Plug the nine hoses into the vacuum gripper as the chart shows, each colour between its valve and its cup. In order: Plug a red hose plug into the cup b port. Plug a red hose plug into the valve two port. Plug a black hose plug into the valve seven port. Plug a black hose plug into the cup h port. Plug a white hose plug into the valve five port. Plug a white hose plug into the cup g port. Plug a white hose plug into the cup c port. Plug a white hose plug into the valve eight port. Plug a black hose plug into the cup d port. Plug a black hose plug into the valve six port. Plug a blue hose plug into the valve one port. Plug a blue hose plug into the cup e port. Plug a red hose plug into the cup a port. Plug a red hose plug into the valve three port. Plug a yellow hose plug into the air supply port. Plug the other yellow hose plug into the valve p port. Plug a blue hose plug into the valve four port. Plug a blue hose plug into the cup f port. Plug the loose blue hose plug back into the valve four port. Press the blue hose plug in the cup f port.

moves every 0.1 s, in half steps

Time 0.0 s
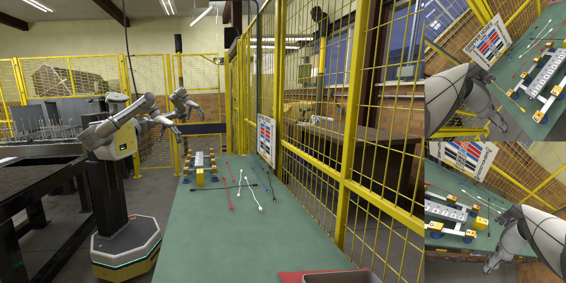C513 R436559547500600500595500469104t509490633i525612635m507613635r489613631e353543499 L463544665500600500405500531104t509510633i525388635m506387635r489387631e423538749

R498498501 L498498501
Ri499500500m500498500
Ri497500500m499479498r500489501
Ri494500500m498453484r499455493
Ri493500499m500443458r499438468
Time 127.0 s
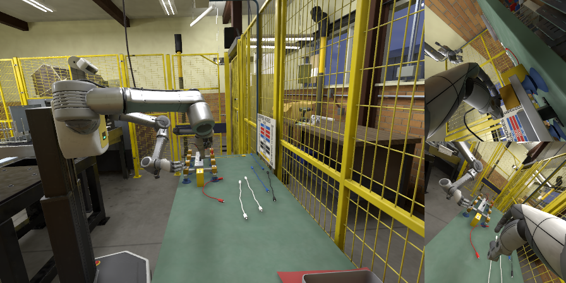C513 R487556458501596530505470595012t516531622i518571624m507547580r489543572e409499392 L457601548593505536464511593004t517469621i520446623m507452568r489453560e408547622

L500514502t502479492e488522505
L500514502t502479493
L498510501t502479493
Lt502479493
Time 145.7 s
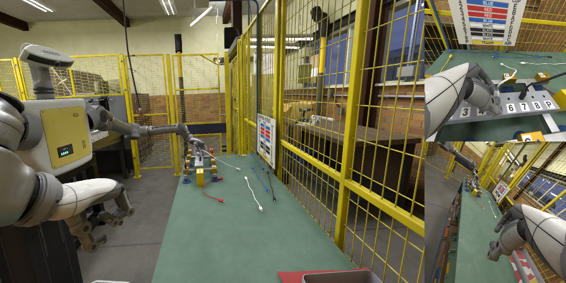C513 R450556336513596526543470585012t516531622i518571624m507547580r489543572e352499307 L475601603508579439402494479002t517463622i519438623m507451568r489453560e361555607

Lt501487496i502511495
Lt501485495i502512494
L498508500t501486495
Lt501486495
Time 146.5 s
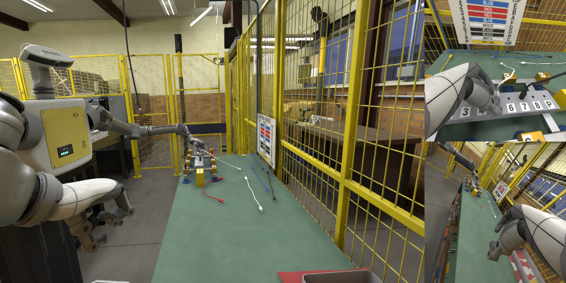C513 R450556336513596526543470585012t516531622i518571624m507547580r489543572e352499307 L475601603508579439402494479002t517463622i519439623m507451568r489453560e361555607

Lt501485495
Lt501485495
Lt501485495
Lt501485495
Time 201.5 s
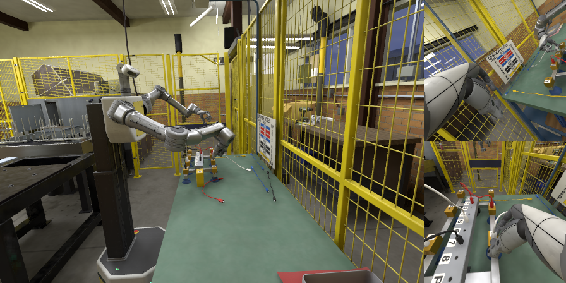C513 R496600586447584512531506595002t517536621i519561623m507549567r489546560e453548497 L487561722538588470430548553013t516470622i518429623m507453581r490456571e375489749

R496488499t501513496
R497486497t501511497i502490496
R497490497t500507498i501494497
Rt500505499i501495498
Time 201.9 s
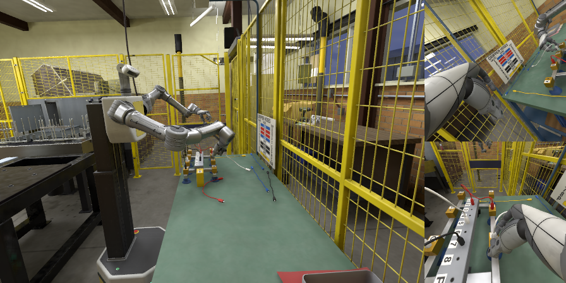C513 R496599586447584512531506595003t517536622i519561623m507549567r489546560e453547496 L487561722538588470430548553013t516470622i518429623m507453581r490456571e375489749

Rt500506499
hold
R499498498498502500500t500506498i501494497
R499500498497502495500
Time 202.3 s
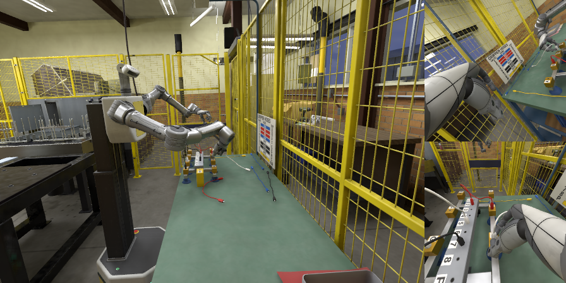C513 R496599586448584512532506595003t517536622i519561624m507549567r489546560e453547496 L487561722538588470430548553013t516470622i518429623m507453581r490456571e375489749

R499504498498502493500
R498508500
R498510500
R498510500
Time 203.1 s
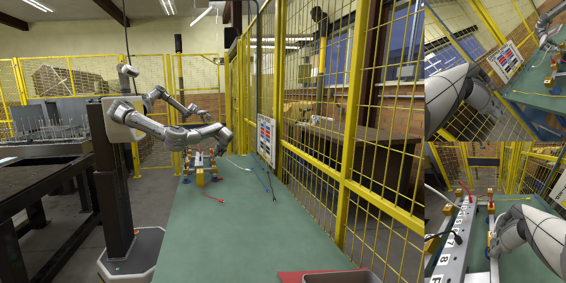C513 R497601587450586512532506594003t517536622i520561623m507549567r489546560e453547496 L487561722538588470430548553013t516470622i518429623m507453581r490456571e375489749

Rt501512497i502489495
Rt501514496i502487494
Rt501514495
R497504497t501514495
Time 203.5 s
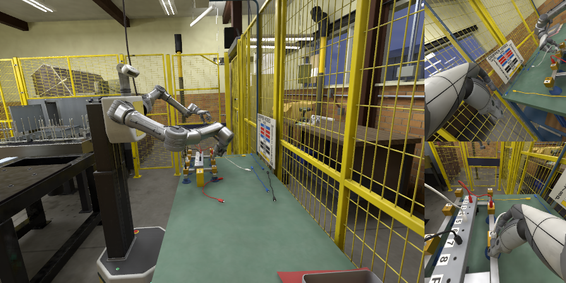C513 R497601587450586511532506594002t517536622i520560623m507549567r489546560e453547496 L487561722538588470430548553013t516470622i518429623m507453581r490456571e375489749

R497498497t501514495i502487493
R495492495t501514495
R497486495t501514495
R497484495t501512496i500488494
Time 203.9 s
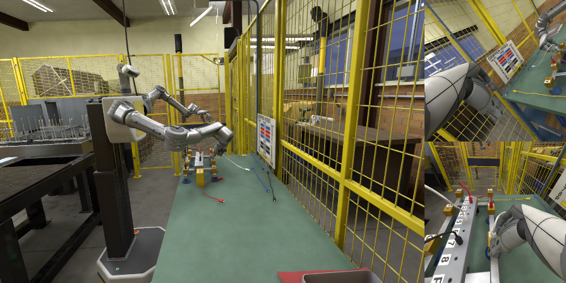C513 R497600587450586511532506594002t517537622i521561624m507549567r489546560e453547496 L487561722538588470430548553013t516470622i518429623m507453581r490456571e375489749

Rt501511497i500489495
Rt500507498i500493497
Rt500506498i501494497
Rt500507498i501493497
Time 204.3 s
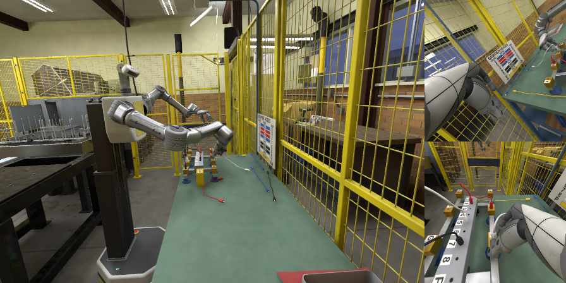C513 R497599586450586511532506594003t517536622i519561624m507549567r489546560e453546496 L487561722538588470430548553013t516470622i518429623m507453581r490456571e375489749

hold
hold
hold
R498500501505490497500
R497502503510482494500
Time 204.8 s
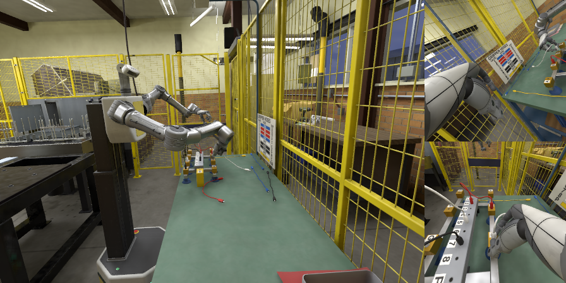C513 R497599587450586511530505595003t517536622i519561624m507549567r489546560e453547496 L487561722538588470430548553013t516470622i518429623m507453581r490456571e375489749

R498506501509486496500
R499510498e504502509
R497508497
R497506497
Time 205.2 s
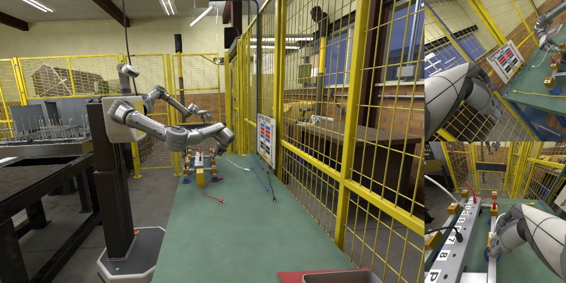C513 R497601587451586511524501597003t517536622i519561624m507549567r489546560e453548498 L487561722538588470430548553013t516470622i518429623m507453581r490456571e375489749

hold
Rt501509497i502491496
R499502498t501510497i502490495
Rt501512496i502488494
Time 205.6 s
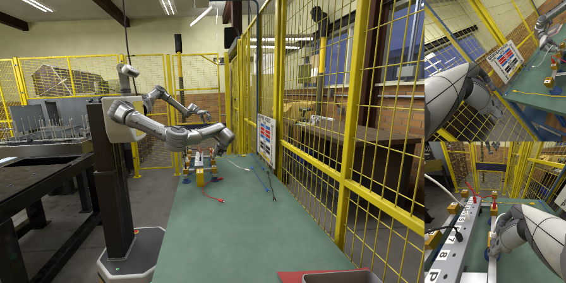C513 R497601587451586512524501597002t517536622i519561624m507549567r489546560e453548498 L487561722538588470430548553013t516470622i518429623m507453581r490456571e375489749

Rt501515495i502485492r500500501
R497504497t502522491i504480488m500500501
R497506497t502522491i504479487
R498510500t502522491
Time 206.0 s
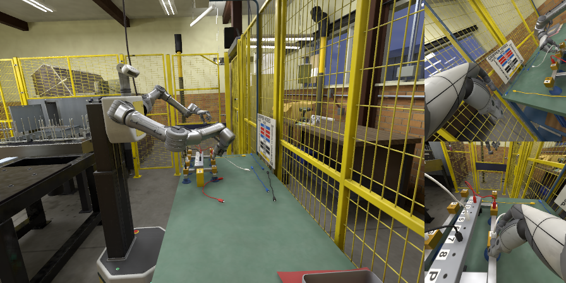C513 R497601587451586512524501597002t517537622i520560623m507549568r489546560e453548498 L487561722538588470430548553013t516470622i518429623m507453581r490456571e375489749

R498512500t502522491i504479487
R496514499t502522491m500500499
R496514499t502522491
Rt502522491
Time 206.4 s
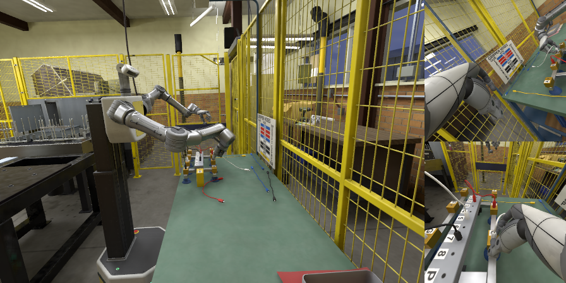C513 R497602587451586512524501597002t517536622i519560623m507549568r489546561e453549498 L487561722538588470430548553013t516470622i518429623m507453581r490456571e376489749

Rt502523491
Rt502523491
Rt502523491
Rt502522491i504480488
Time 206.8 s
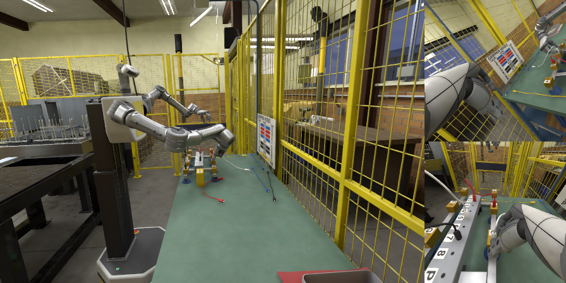C513 R497603587451586511524501597002t517536622i519560623m507549567r489546561e453549499 L487561722538588470430548553013t516470622i518429623m507453581r490456571e376489749

R496502499t501516494i502487492m500499503r500499502
R497498497t500504498i500500498m500498508r500499506
Rt499495500i499510500m499498510r500497510
R499494498500500500500t499494501i499511501m499500505
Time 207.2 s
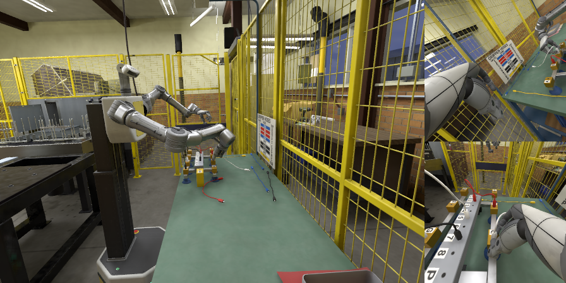C513 R497603587451586511524501597003t517536621i519564622m507546575r489544567e453549498 L487561722538588470430548553013t516470622i518429623m507453581r490456571e375489749

R507476496t499493501i499510501m500500502
R518456494t499497501i499503501m500500502
R524434488t499496500i499503500m500500504
R525416484498502500500t499494500i499506500m500501503
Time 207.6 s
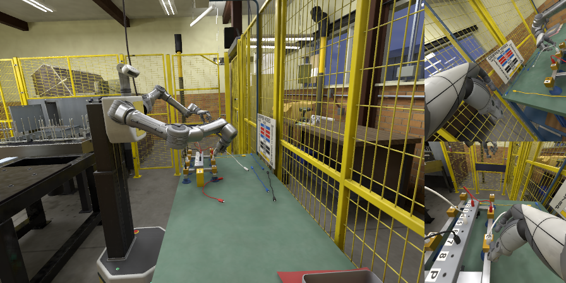C513 R501593585451586511524501597016t516528622i517574624m507546580r489543571e455545498 L487561722538588470430548553013t516470622i518429623m507453581r490456571e375489749

R516402479499504498500t499491500i499510500
R506396475499504498500t498490502i499510502e505442479
R499394463497508497500t498490505i500509505e495438464
R496400451495514495500t498490508i500509508e482442450
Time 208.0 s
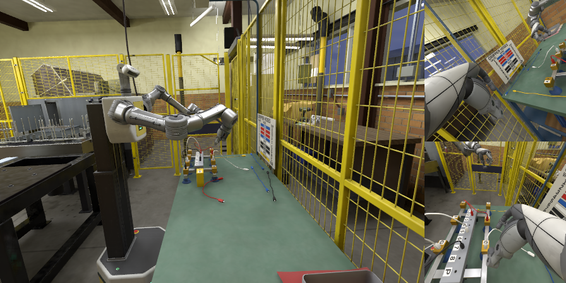C513 R503572579454588512529503596035t514516626i516587628m507547580r489543571e455533493 L487561722538588470430548553013t516470622i518429623m507453581r490456571e375489749

R492418434494524492500t498490508i500506508e467446434
R492438419493530488500i500505505
R489460413491532485500
R487474414491532485500
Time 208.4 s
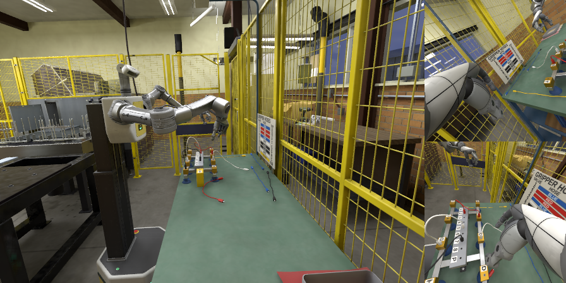C513 R502560563466593515549504587046t512508633i516594634m507547580r489543571e445523476 L487561722538588470430548553013t516470622i518429623m507453581r490456571e375489749

R488486417492532483500
R490494417492534482500t501503498i500498498
R490498417492532482500t502507493i500495495
R488502417495532480500t503510490i500492492
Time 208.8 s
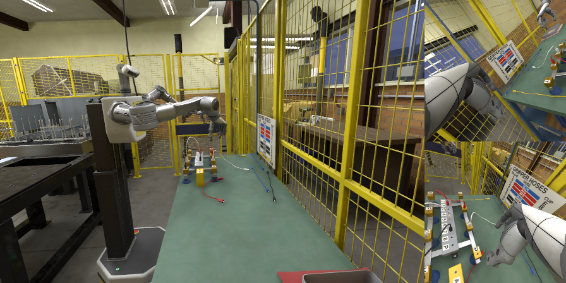C513 R501559546482597516569501572038t513514628i516589631m507547580r489543571e429517462 L487561722538588470430548553013t516470622i518429623m507453581r490456571e375489749

R488502417496530476500t502510492i500491492e416470448
R488502417496530474500t502509496i500491495e415470453
R488500418498528475500t501507499i501491498
R488500418499526473500i501491499
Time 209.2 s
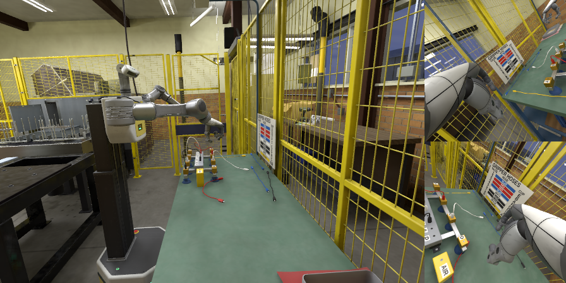C513 R500559529504599516582488556021t515525622i517577624m507547580r489543571e411511451 L487561722538588470430548553013t516470622i518429623m507453581r490456571e375490749

R490500417500522469500
R488502418502520468500t500503500i500496500
R488504417505516466500t500504500i500498500
R490504419505512464500t501504500
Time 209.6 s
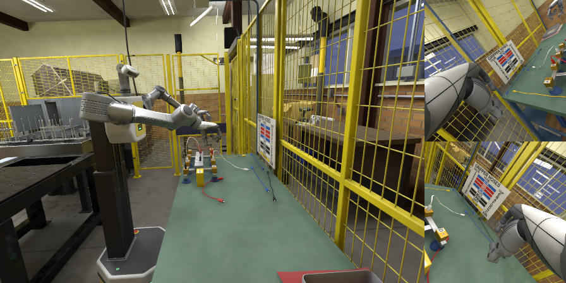C513 R499559512529594516583467544015t516528623i518572624m507547580r489543571e392505446 L487561722538588470430548553013t516470622i518429623m507453581r490456571e375490749

R490506425505502466500t500502499i500497499
R488508433505492470500t500504498i501494498m500500497r500501498
R489510429507484479500t500501500i500499500m499500500r500500501
R492508419509476488500i500502501m500500501r500500501e476508496
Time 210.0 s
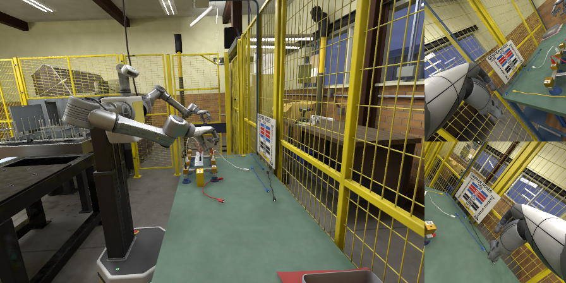C513 R498560498544587522572451548011t516531622i518569623m506547579r489543571e380509444 L487561722538588470430548553013t516470622i518429623m507453581r490456571e376490749

R496504418507470498500e506484501
R496502425504472507500e525470506
R498498442504480509500
R498496468502490507500
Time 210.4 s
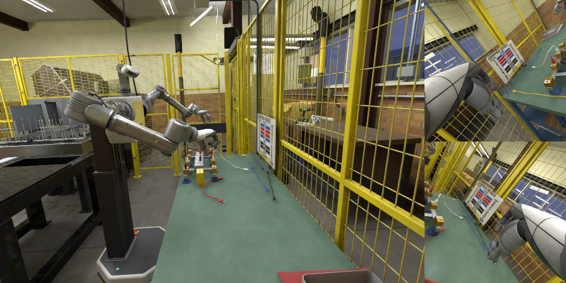C513 R497561486537587532565451558012t516530622i518571624m507547580r489543571e382504444 L487561721537588470430548553013t516470622i518429623m507453581r490456571e376490749

hold
hold
R498498500
B500499498
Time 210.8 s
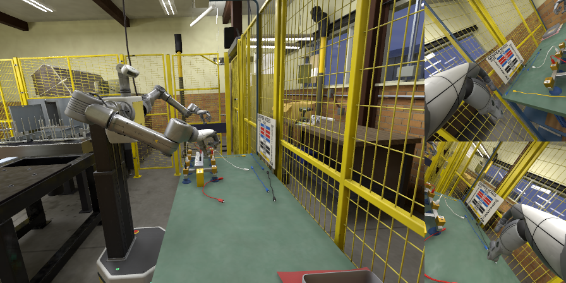C513 R497561485536588533565452559012t516530622i518571624m507547580r489543571e383504444 L487561722538588470430548553013t516470622i518429623m507453581r490456571e376489749

B501496489
B503491475
B504486460
B504481448
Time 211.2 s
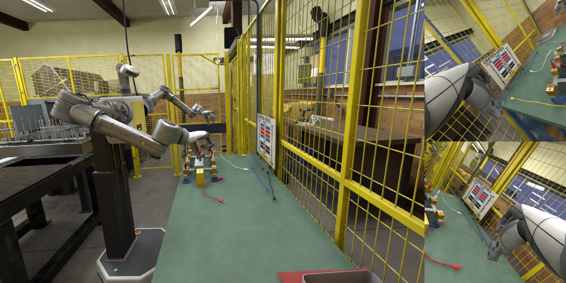C513 R488560469538588529570452553012t516530622i518571624m507547580r489543571e373505439 L499561706535588466435548559013t516470622i518429623m507453581r490456571e387490744

B505477438
B506474430
B506473425
B506473424
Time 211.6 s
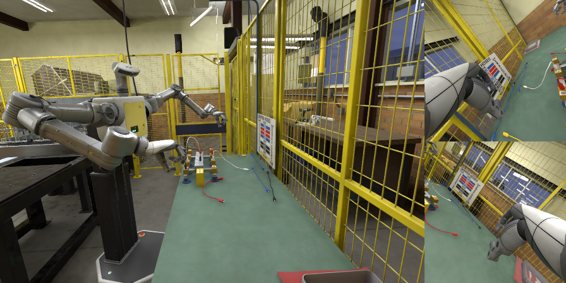C513 R461561431543588521579452538012t516530622i518571624m507547580r489543571e344504427 L520561661527588460449548571013t516470622i518429623m507453581r490456571e417490723

B506473425
B505474429
B505477437
B504481447
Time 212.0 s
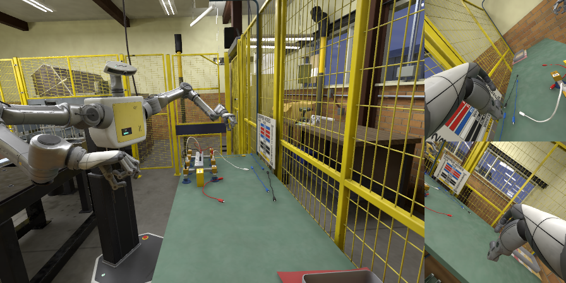C513 R429561402547587512585452522012t516530622i518571624m507547580r489543571e312504421 L531561616519588456464548580013t516470622i518429623m507453581r490456571e443490696

B504485459
B503490473
B501496487
hold
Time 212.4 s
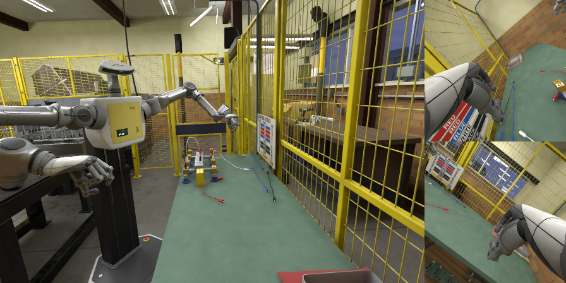C513 R416561394548587509586452516012t516530622i518571624m507547580r489543571e298505420 L533561600516588455469548582013t516470622i518429623m507453581r490456571e453490683

hold
hold
hold
hold
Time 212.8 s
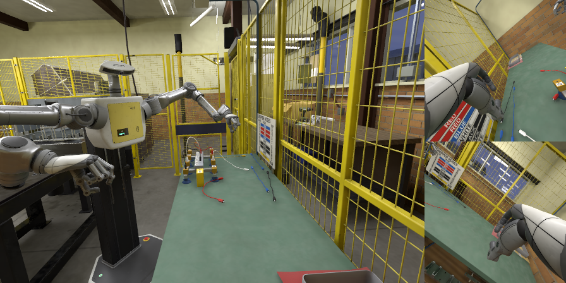C513 R416561394547588509586452516012t516530622i518571624m507547580r489543571e298505420 L533561601516588455469548582013t516470622i518429623m507453581r490456571e453490683

L502514500504504491500
L508532502511508482500
L513544497515514475500
L513550491516518471500
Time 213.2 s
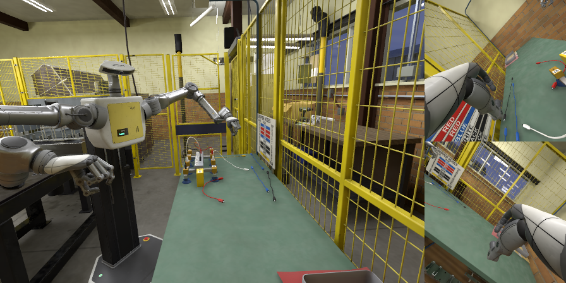C513 R416561394547588509586452516012t516530622i518571624m507547580r489543571e298505420 L535568600525588460482545587013t516470622i518429623m507453581r490456571e456490681

L512552485516518471500
L512552485516518471500
L512550486516520469500
L512552486514520469500
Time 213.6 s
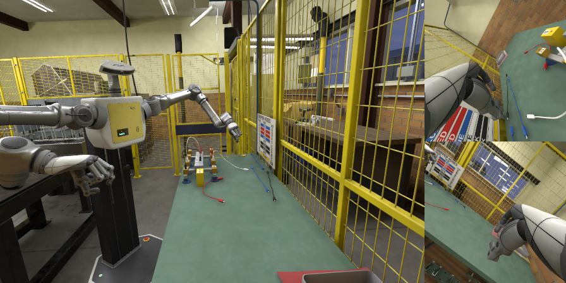C513 R417561394547588509586452516012t516530622i518571624m507547580r489543571e298505420 L539579597538586465504536593013t516470622i518429623m507453581r490456571e462494677

L512552486512520468500
L512554486512518468500
L511554488510518468500
L511554488510518468500
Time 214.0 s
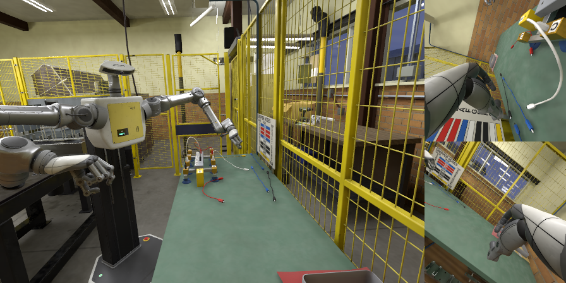C513 R417561394547588509586452516012t516530622i518571624m507547580r489543571e298505420 L542589595551579466521527594013t516470622i518429623m507453581r490456571e468501673

L511554488508518467500
L511554488509516465500
L511552490509512465500
L511550490508510467500
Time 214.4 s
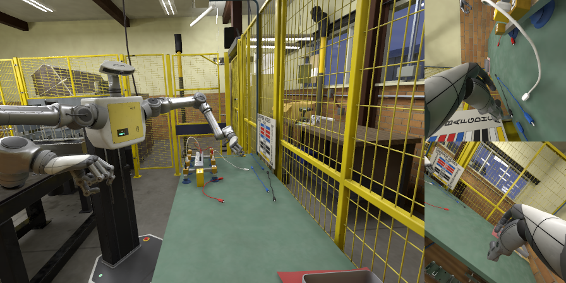C513 R417561394547588509586452516012t516530622i518571624m507547580r489543571e298505420 L546602592566566464539512591013t516470622i518429623m507453581r490456571e471510671

L509542490507508471500
L506530491505504479500
L503516497503502488500
hold
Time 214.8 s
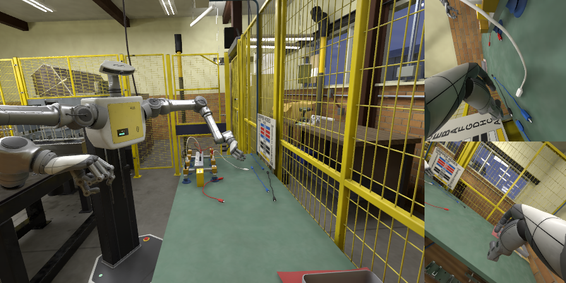C513 R417561394547588509586452516012t516530622i518571624m507547580r489543571e298504420 L548607590573558463543504590013t516470622i518429623m507453581r490456571e472517670

L498498501500500498500
hold
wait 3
L498498500
hold
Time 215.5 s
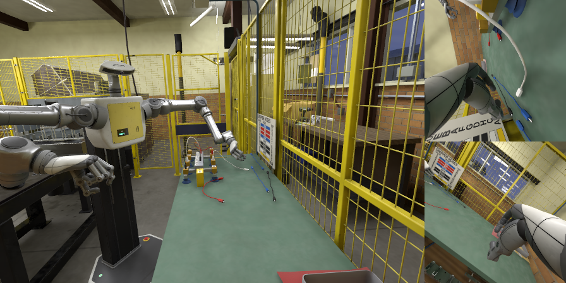C513 R417561394547588509586452516012t516530622i518571624m507547580r489543571e298505420 L548607590573558463543503590013t516470622i518429623m507453581r490456571e472518670

hold
hold
L503520497500502500500
L508542494500504500500
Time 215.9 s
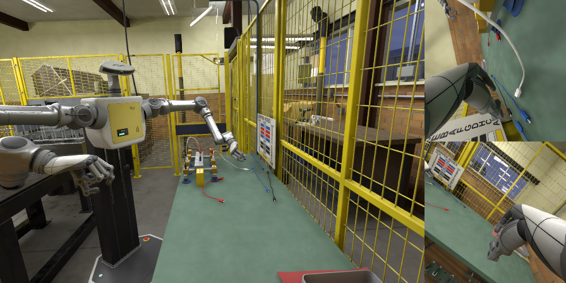C513 R416561394547588509586452516012t516530622i518571624m507547580r489543571e298504420 L548609590573558463543503590013t516470622i518429623m507453581r490456571e473519669

L510558492500506500500
L507560496500506500500
L505552497
L500544500e512534476
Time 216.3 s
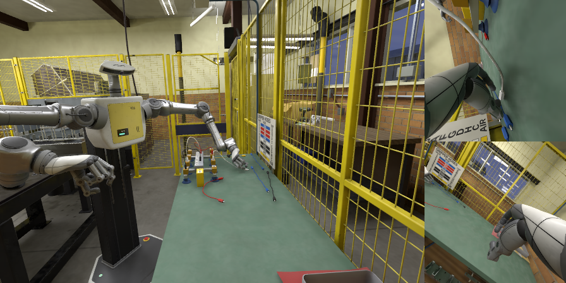C513 R417561394547588509586452516012t516530622i518571624m507547580r489543571e298504420 L550622588571558460547503588013t516470622i518429623m507453581r490456571e476528663

L500532502e509526482
L500520502e505516487
hold
L498508501
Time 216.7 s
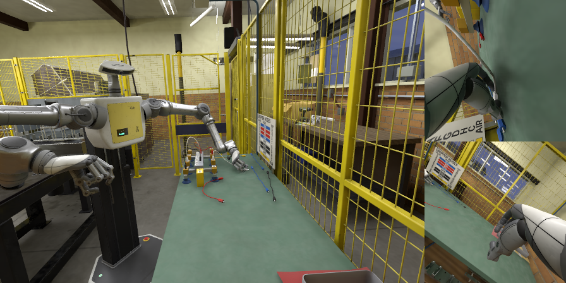C513 R416561394548588509586452516012t516530622i518571624m507547580r489543571e298504420 L550625588572557460547503588013t516470622i518429623m507453581r490456571e477530661

Lt500497500i500503500
Lt500496500i500504500
Li501505500
Li501505500
Lt501496500i501505500
Lt501496500i501505500
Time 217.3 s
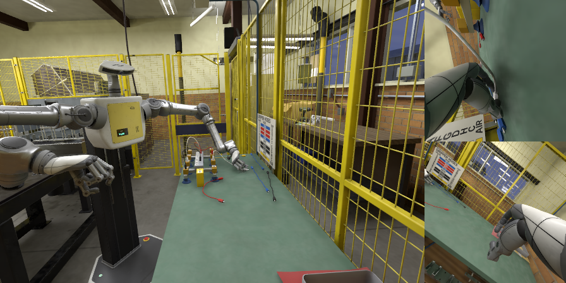C513 R416561394548588509586452516012t516530622i518571624m507547580r489543571e298505420 L550625588572557460547503588010t517468622i518432624m507453581r490456571e477531661

L499510504t501496501i501506500
Lt501496500
L501504504t501495500i501506499
L501496504t501495500i501507499
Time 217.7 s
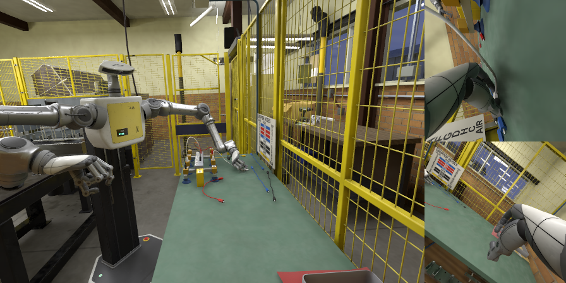C513 R416561394548588509586452516012t516530622i518571624m507547580r489543571e298505420 L550625588571558460547503588005t517465622i518435625m507453581r490456571e477530661

L499484504t501495500i501507499
L499470504t500497499i500503498m500500499
L498456501t500493497i501506496m500500497r500500497
L496448501m500500496
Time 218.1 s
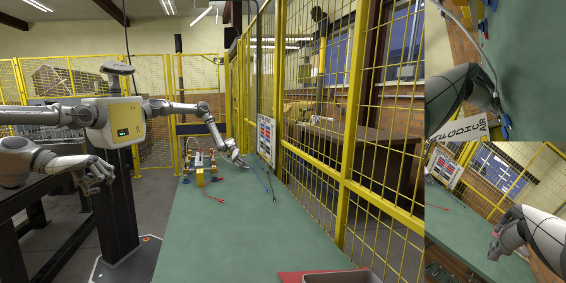C513 R417561394547588509586452516012t516530622i518571624m507547580r489543571e298504420 L550620588571558461546503589002t517463622i519437624m507453579r490456570e476526664

L498456500i501507497r500500497
L500478500m500500497r500500497
L498496500m500500497r500500497
hold
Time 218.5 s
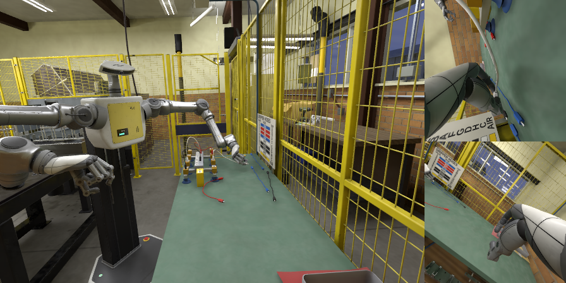C513 R417561394547588509586452516012t516530622i518571624m507547580r489543571e298505420 L550614588571558461546503589002t517463622i519437624m507452575r490456566e476523665

Lm500500497r500500497
L494488500501496502500
L488470499505488505500m500500497r500499497
L483456496508484508500
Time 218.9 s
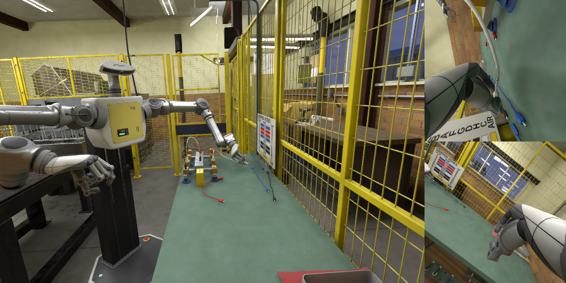C513 R417561394547588509586452516012t516530622i518571624m507547580r489543571e298504420 L550612588572560464543503590002t517463622i519437624m507452572r490456563e474521667

L479452495512482511500m500500497r499499498
L479454495511482513500
L475452494512484518500t501492498m500499498r500499499
Re502502499 L471440493515484522500t500492498r500498499e471512534
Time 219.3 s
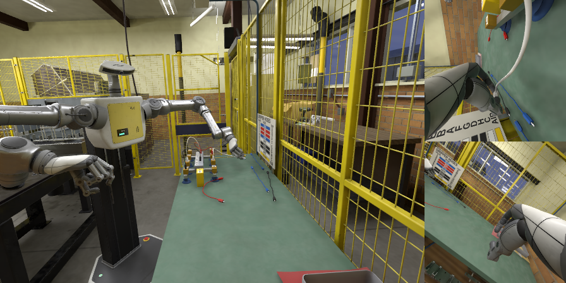C513 R416561394547588509586452516012t516530622i518571624m507547580r489543571e298505420 L545603587569569478531499595002t517463622i519437624m507452569r489455561e469517674

L469428492518482525500t501492498e480496522
L469424494518482527500t501491497i502509496
L469424490517484529500t501490496i502511495
L466430489516488533500t501488495i502512494
